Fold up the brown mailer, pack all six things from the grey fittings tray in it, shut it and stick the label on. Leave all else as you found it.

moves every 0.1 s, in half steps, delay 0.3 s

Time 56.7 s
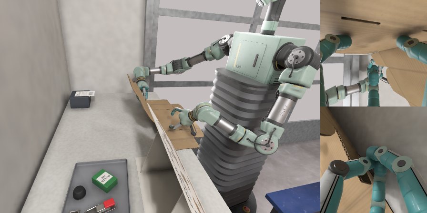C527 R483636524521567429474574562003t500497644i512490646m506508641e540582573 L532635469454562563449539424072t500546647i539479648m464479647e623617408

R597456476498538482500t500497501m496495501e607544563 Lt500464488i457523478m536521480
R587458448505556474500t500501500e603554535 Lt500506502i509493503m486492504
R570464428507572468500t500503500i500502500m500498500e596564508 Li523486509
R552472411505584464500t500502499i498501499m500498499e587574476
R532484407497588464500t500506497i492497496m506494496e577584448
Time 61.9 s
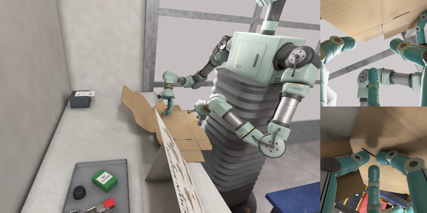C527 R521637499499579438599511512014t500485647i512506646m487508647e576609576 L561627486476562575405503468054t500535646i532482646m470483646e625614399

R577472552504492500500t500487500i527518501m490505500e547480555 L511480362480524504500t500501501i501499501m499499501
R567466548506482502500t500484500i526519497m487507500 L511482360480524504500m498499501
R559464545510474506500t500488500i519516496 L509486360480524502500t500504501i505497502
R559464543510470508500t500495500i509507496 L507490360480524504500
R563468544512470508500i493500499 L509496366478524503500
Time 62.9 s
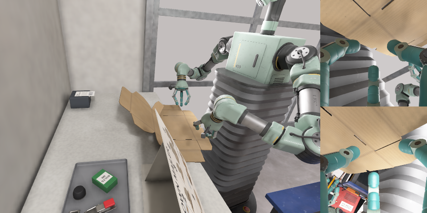C527 R546627515506584446593515534054t500470647i538521647m474515647e587598596 L564622431495581558400493502044t500530646i526485647m474485647e626584361

R524518507508478504500 L507532472484518502500
R512510502506488504500
hold
hold
hold
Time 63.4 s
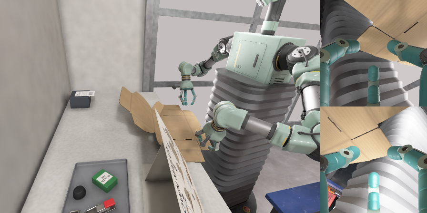C527 R555629520512588454584516552045t500470647i526515646m474515647e589592602 L566629418501588548402492517044t500530646i526485647m474485647e627577357

hold
hold
hold
R500500502 L502498502
hold
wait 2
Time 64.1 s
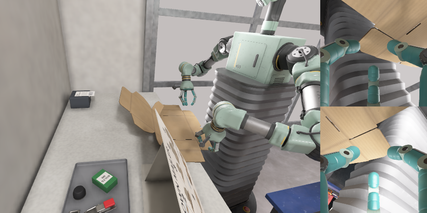C527 R555629520512588455583516553045t500470647i526515646m474515647e588591603 L566629418502588547402492518044t500530646i526485647m474485647e627577357

R500514502 L502514506
R496528504 L500530510
R494542506 L500546514
R492544504 L498546514
R488532496 L490534516
R484516486 L482516518
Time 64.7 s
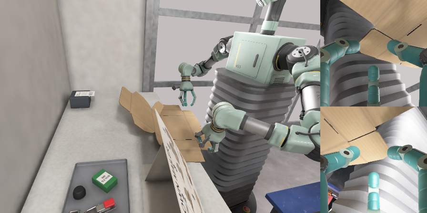C527 R555631520512588455583516553045t500470647i526515646m474515647e589592602 L566631418502588547402492518044t500530646i526485647m474485647e627578358

R481504478 L476504519
R481498476 L474498519
R478498487500498500500 L480498520500498502500
R478496503 L485498522500496502500
R474498517500496500500 L489498526500494502500
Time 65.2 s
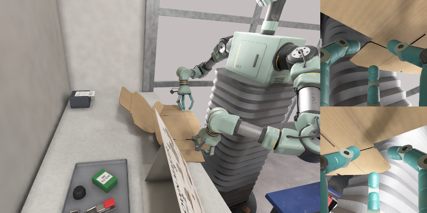C527 R552638519512588455583516553045t500470647i526515646m474515647e588594600 L563638422502588547402492518044t500530646i526485647m474485647e624582361

R469496527500494500500 L489496532500494500500
R463498531500492500500 L487498538500492500500i499501500
R457498535500492500500e476482507 L485498540500492500500
R453498537500490500500e476482505 L485498542500492500500
R453496539500490500500 L483498544500492500500e477522527
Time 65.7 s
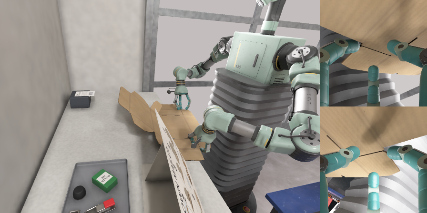C527 R547638519513588455582516555045t500469647i526515646m474515647e584594599 L559638426500588547402492516045t500530646i527484647m474485647e620584363

R453496539500490500500 L485498546500490500500
R455496537500492502500 L485498546500490500500i499502499
R457498535500492502500 L485498542500490500500
R461498531500492502500 L487496538500492500500
R467498525500494500500 L489498532500494502500
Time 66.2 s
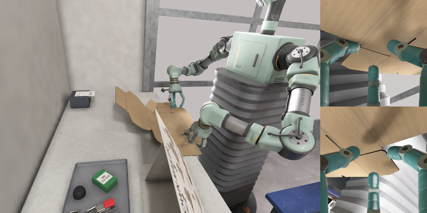C527 R537638527516588456578515560045t500470647i526515646m474515647e579589601 L556638435498588547401492510045t500530646i526484647m474485647e616587368

R475494521500496500500 L493494526500494502500
R490472520 L502472514
R502452516500498500500 L512452504500498500500
R508452512 L512452496
Li500499501
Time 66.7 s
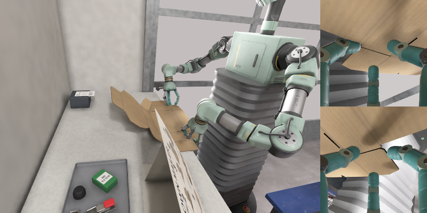C527 R529638533518588457575516564045t500470647i526515646m474515647e574585602 L553638443495588546400492504044t500530646i526486646m474485647e612590373

hold
hold
hold
hold
hold
